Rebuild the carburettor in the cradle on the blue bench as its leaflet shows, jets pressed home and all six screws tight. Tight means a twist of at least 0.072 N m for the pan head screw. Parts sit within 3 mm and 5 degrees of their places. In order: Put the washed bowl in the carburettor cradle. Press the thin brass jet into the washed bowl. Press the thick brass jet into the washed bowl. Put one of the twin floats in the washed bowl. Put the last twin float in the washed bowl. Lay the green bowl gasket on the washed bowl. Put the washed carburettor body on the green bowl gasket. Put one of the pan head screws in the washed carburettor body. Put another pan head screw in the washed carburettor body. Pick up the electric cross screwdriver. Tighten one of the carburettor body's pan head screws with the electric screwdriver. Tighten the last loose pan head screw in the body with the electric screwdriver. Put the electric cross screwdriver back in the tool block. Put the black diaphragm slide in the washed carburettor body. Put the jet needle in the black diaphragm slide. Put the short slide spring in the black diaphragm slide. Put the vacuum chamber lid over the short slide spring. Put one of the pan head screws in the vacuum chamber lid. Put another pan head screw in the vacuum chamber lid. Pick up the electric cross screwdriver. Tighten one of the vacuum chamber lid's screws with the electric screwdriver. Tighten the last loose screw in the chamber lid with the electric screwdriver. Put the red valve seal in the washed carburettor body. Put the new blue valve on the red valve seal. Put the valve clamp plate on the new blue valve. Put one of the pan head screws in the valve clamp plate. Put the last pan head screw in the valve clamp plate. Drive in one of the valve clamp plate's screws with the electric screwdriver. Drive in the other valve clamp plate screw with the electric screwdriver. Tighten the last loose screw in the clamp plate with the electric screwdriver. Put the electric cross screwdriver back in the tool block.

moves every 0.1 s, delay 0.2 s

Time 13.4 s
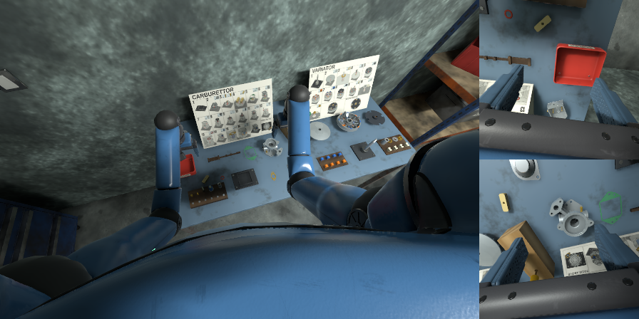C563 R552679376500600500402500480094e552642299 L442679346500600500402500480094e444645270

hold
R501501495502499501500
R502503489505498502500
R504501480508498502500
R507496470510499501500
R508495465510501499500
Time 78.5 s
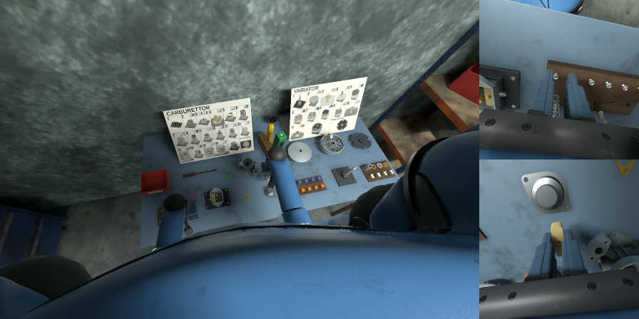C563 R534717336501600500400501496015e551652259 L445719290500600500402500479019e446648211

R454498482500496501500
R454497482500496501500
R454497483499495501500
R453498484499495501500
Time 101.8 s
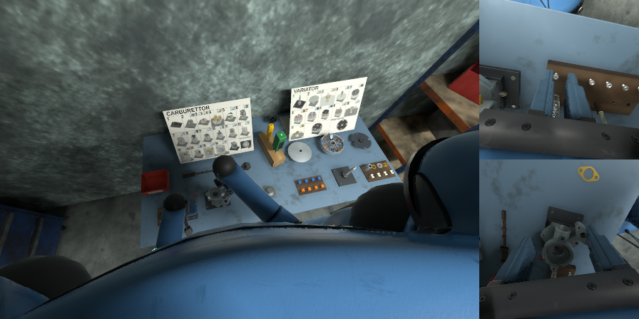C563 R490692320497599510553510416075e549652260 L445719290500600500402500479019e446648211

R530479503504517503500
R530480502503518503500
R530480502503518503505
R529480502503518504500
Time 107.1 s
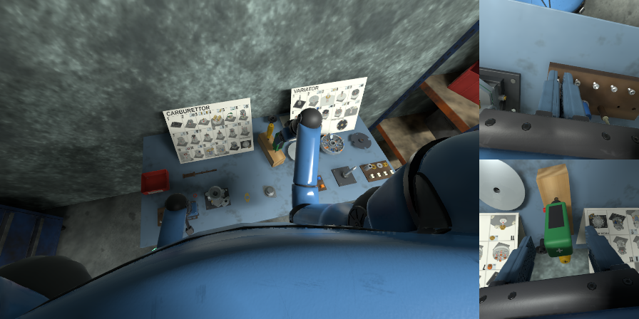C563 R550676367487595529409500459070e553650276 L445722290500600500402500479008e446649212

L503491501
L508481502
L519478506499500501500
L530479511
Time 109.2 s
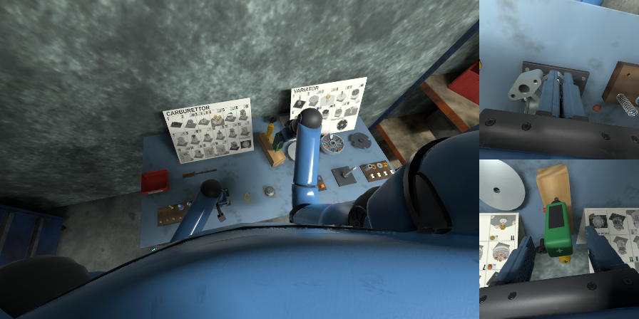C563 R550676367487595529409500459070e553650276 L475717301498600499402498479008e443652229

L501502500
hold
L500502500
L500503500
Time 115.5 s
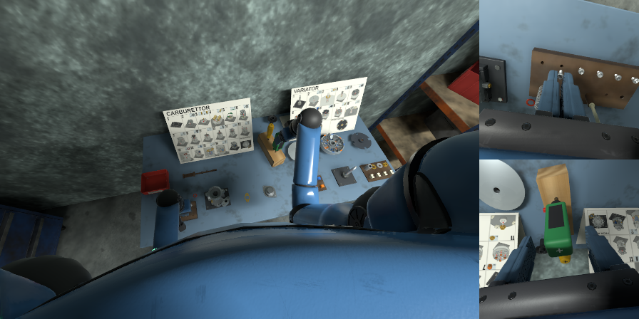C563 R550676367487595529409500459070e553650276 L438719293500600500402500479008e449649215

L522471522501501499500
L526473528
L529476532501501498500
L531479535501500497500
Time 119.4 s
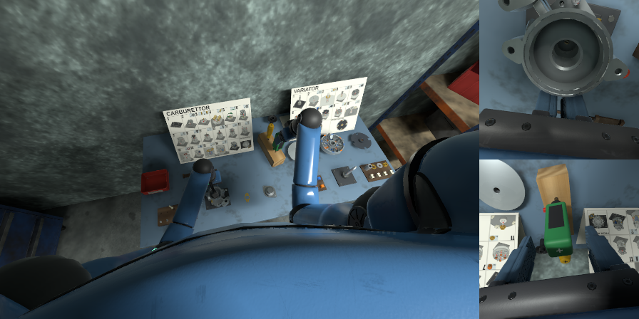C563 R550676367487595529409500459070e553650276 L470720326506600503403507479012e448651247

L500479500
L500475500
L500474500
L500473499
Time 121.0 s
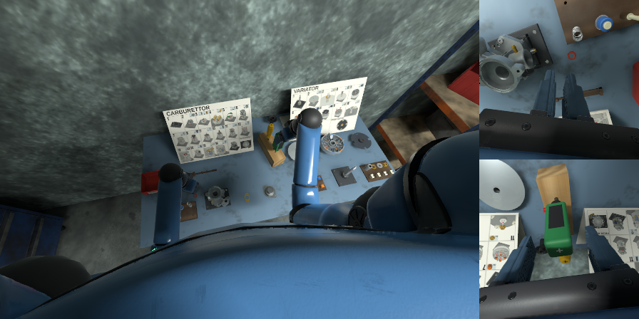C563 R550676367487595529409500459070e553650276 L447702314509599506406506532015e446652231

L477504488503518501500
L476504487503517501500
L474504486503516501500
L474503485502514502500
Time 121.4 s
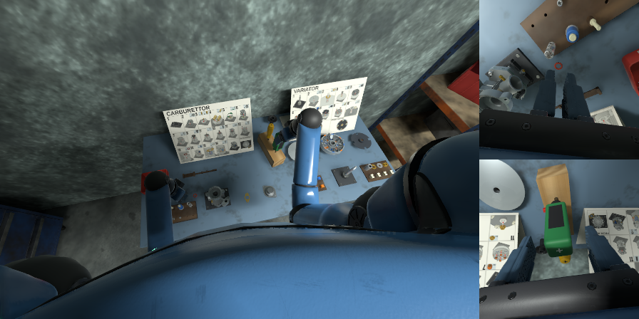C563 R550676367487595529409500459070e553650276 L436704308510599508418504557015e448651226

L474502486501511502500
L478501488501508501500
L483501490
L491500495500501500500
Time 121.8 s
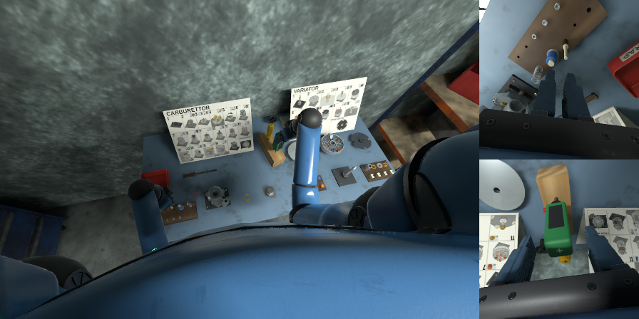C563 R550676367487595529409500459070e553650276 L424706302510599509431500572015e451651224

L497500499
hold
L500500500500500501500
hold
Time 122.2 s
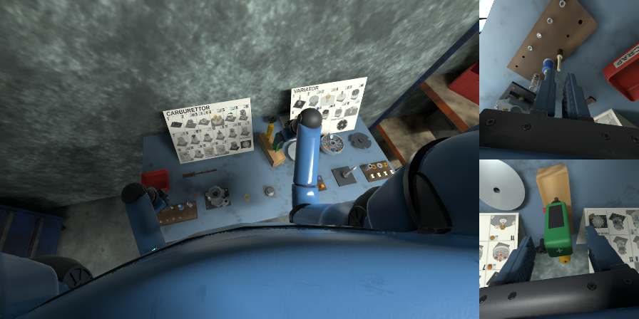C563 R550676367487595529409500459070e553650276 L421706300511599510432500574015e452651224

R500501500
R500507502
R500514504500501501500
R499519506
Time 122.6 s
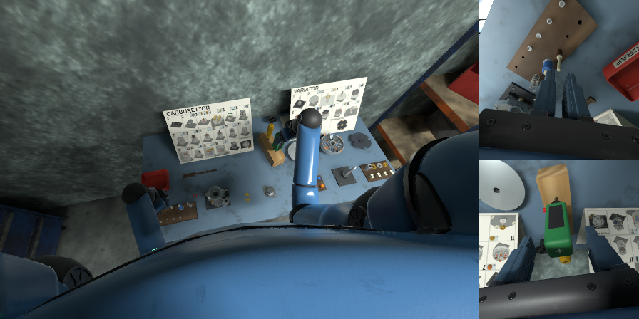C563 R550677367487595529409500459070e553650276 L421706300510599510433500574015e452651223

R499522507
R498523507
R497522507
R497519506
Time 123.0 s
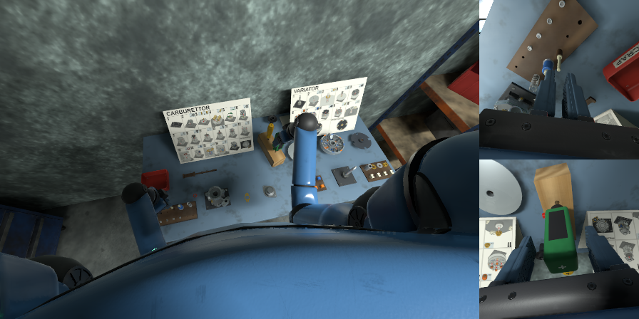C563 R550687370486595529408499460070e552650275 L421706300510599510433500574015e452651223

R497516505
R498512504
R499508503
R499504501
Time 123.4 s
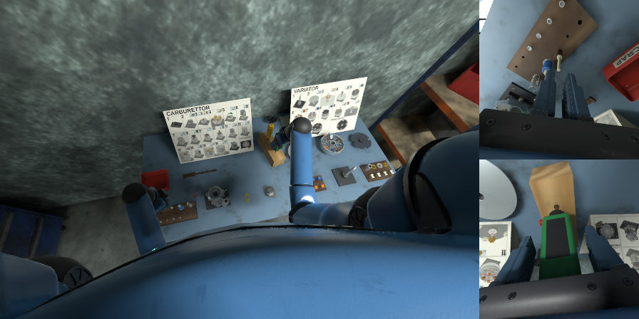C563 R549695373486595529408499460070e552650276 L421706300510599510433500574015e452651223

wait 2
R500499500500500500462
hold
R500500500
hold
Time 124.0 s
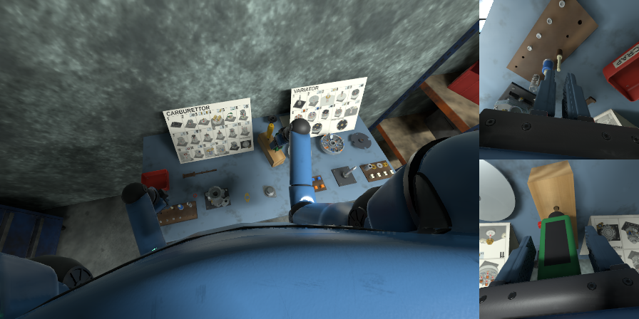C563 R548696373486595529408499460070e552650277 L421706300510599510433500574015e452651223

hold
hold
R500499500
R500494499
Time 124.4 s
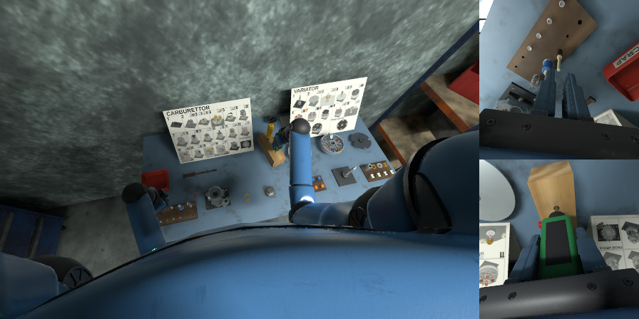C563 R548696373486595529408499460046e552650276 L421706300510599510433500574015e452651223

R500487499
R500480500
R500476500
R499472499
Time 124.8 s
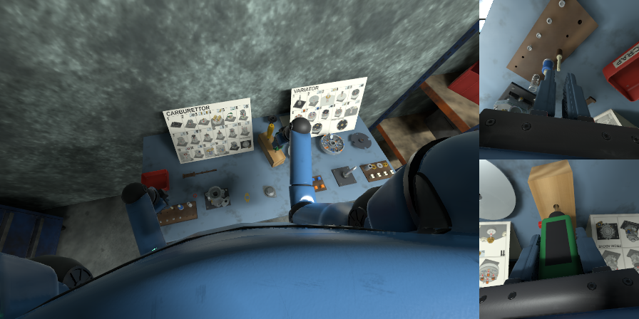C563 R548692373486595529408499460046e552650277 L421706300510599510433500574015e452651223

R499471498
R499475499
R500480500
R500488500
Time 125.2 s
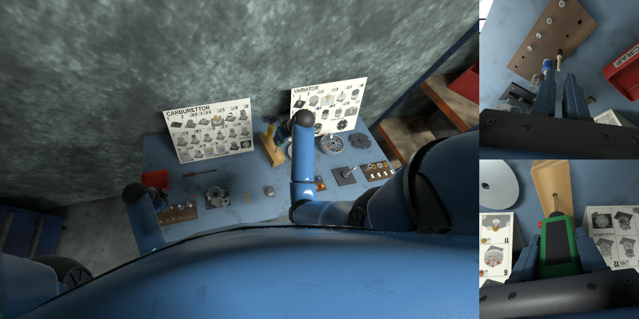C563 R548681372486595529408499460046e552649279 L421706300510599510433500574015e452651223

R500496500
hold
hold
hold
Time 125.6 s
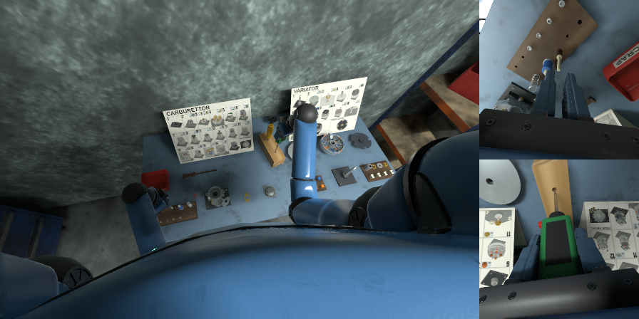C563 R548677373486595529408499460046e552649280 L421706300510599510433500574015e452651223

R494494493501499499500
R486489486501498499500
R478488479500496500500
R471490473499495500500
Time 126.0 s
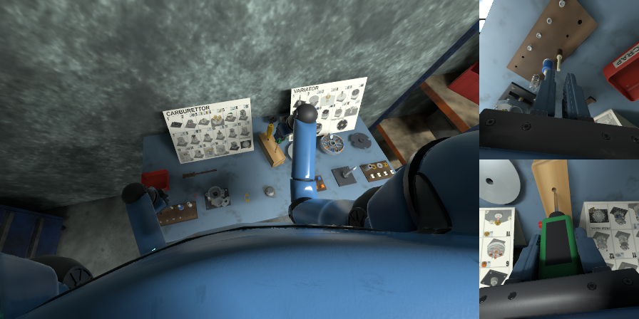C563 R546675370487595530409500459046e551649278 L421706300510599510433500574015e452651223

R466492467499494500500
R463494463500493500500
R461495463500492500500
R461495463499491501500
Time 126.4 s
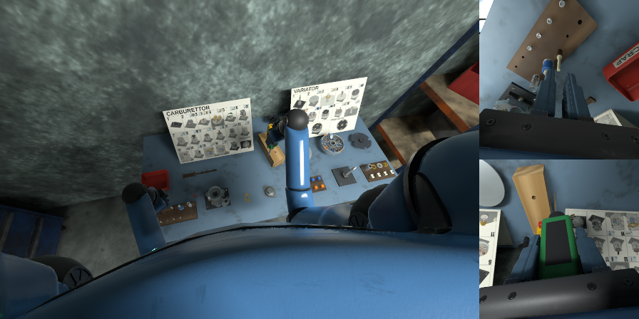C563 R535672360485595528412500453046e550651272 L421706300510599510433500574015e452651223

R460495463499491501500
R459495464500492500500
R459495464500491500500
R460495464499491501500
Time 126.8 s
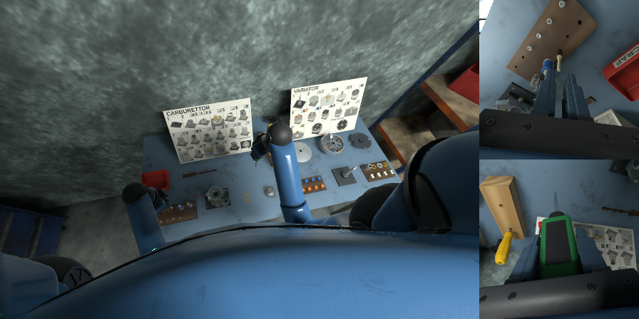C563 R515670342482595526419501441046e550652259 L421706300510599510433500574015e452651223

R460494464499491501500
R461494463500492501500
R462494461500492501500
R462495460500492501500
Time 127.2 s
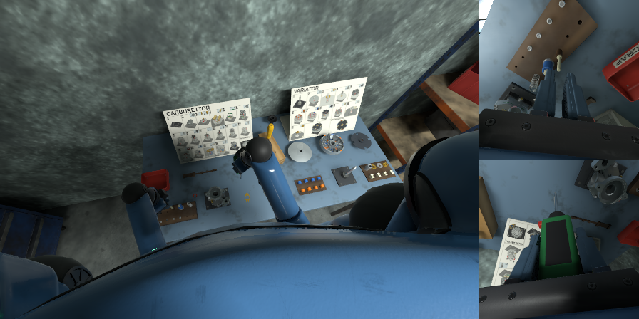C563 R500668327479595523427501432046e552652257 L421706300510599510433500574015e452651223

R462497462500493501500
R465500467500493501500
R474509476499495501500
R484518486499497501500
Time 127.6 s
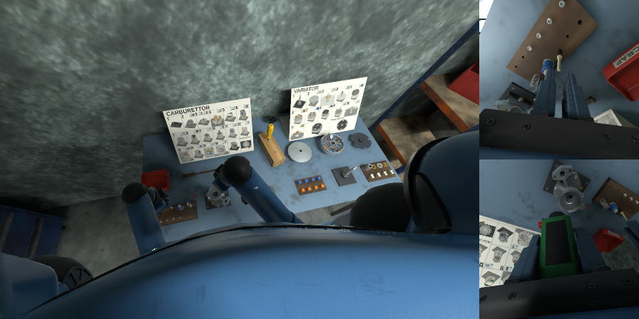C563 R483666310476595522435501424046e552652257 L421706300510599510433500574015e452651223

R493525494
R499528499
R501525500
R501518500
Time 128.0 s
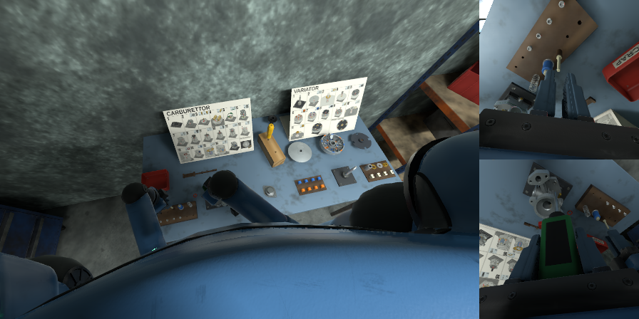C563 R475675303474595519439500421046e555652256 L421706300510599510433500574015e452651223

R501509500
hold
R500499500
hold
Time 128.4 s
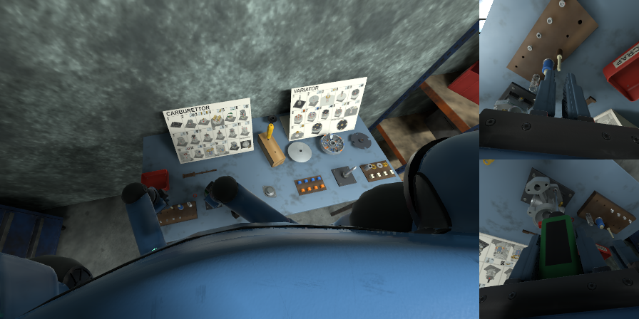C563 R475682303474595519439500421046e557652254 L421706300510599510433500574015e452651223

R500499500
R499501499
R498503499501500500500
R499503500
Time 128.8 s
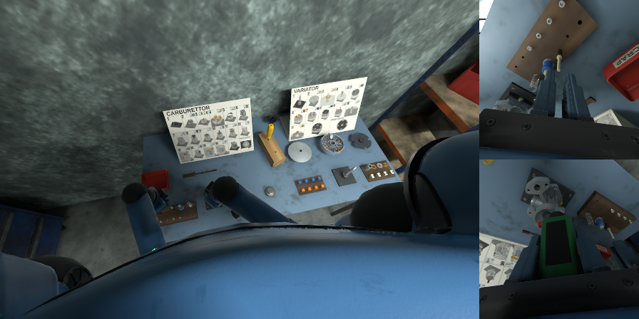C563 R475683303474595519439500421046e557652254 L421706300510599510433500574015e452651223

R500503500
R500503500
R500502500
R500502501
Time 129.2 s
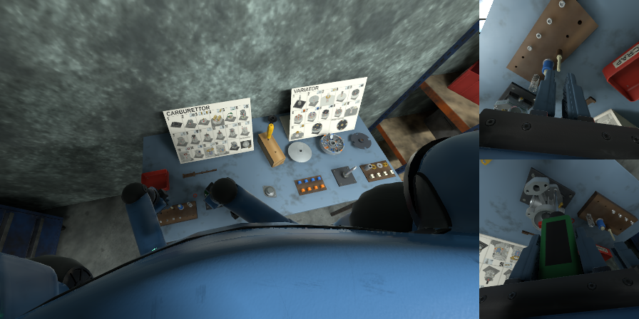C563 R475685303474595520439500421046e557652254 L421706300510599510433500574015e452651223

R499504502
R499506503
R499507503
R499508503
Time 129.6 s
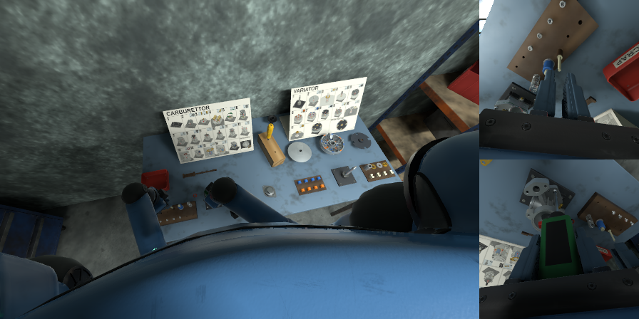C563 R474685304475595519439500420046e556652255 L421706300510599510433500574015e452651224

hold
hold
hold
hold
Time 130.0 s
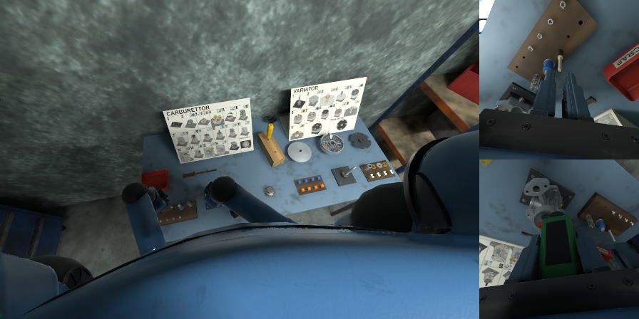C563 R474685304475595519439500420046e556652256 L421706300510599510433500574015e452651224

hold
R499508502
hold
hold
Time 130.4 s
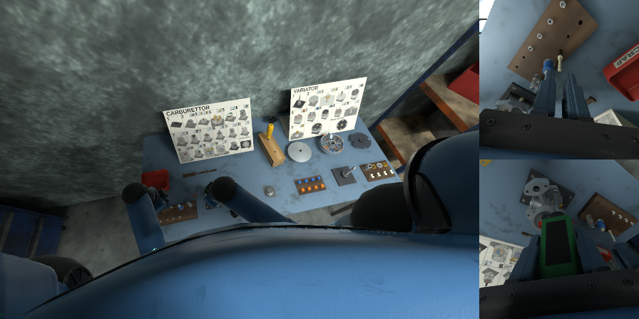C563 R474685304475595519439500421046e556652255 L421706300510599510433500574015e452651224

hold
hold
R500508503
hold
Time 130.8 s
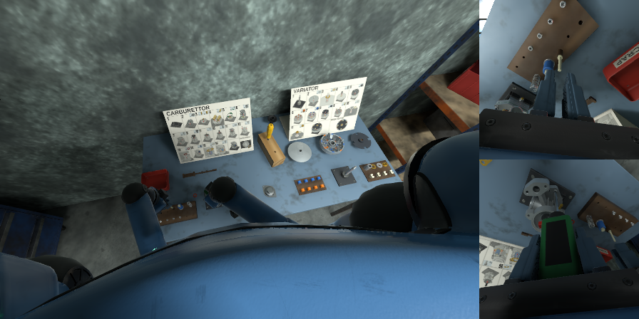C563 R474685304475595519439500421046e556652255 L421706300510599510433500574015e452651224

hold
R499507502
hold
R499507502
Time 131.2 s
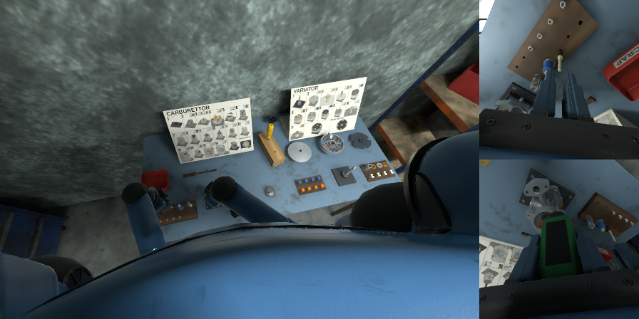C563 R474686304475595519439500421046e556652255 L421706300510599510433500574015e452651224

hold
hold
R500507502
hold
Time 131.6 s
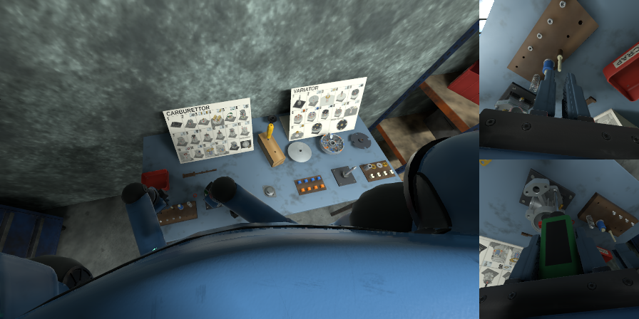C563 R474686304475595519439500421046e556652255 L421706300510599510433500574015e452651224

R499507502
hold
R499507502
hold
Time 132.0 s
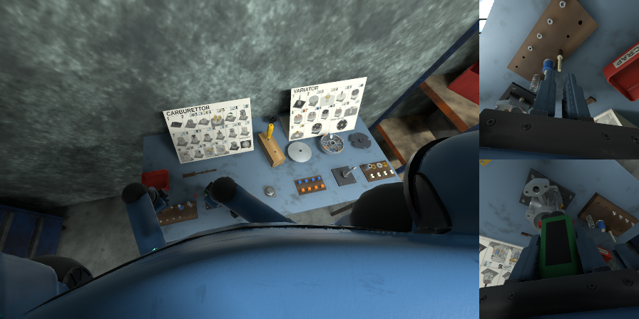C563 R474686304475595519440500420046e556652255 L421706300510599510433500574015e452651224

hold
hold
R500507502
hold
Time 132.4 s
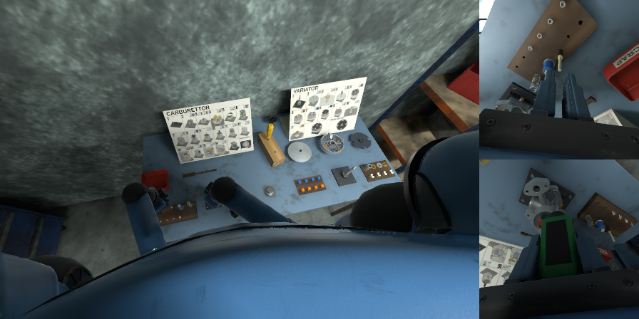C563 R474686304474595519440500420046e556652255 L421706300510599510433500574015e452651224

hold
hold
hold
hold
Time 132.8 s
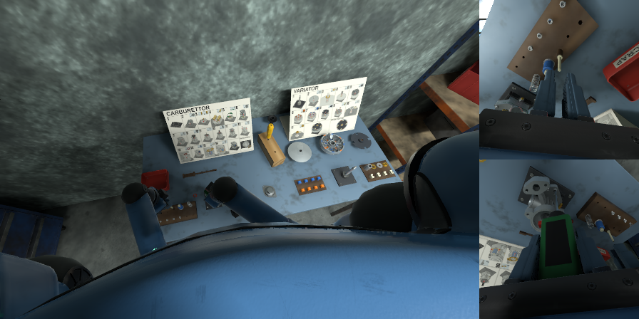C563 R474686304473594519441500419046e556652255 L421706300510599510433500574015e452651224

hold
hold
hold
hold
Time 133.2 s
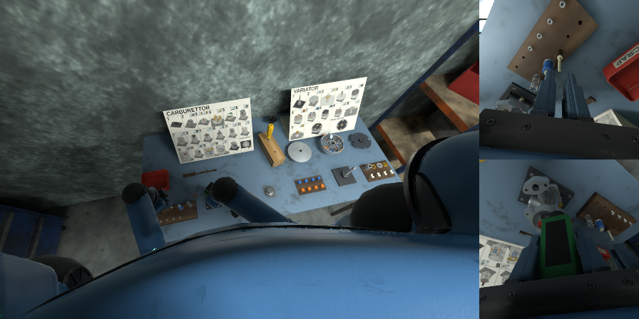C563 R474686304473594519441499419046e556652255 L421706300510599510433500574015e452651224

hold
hold
hold
hold
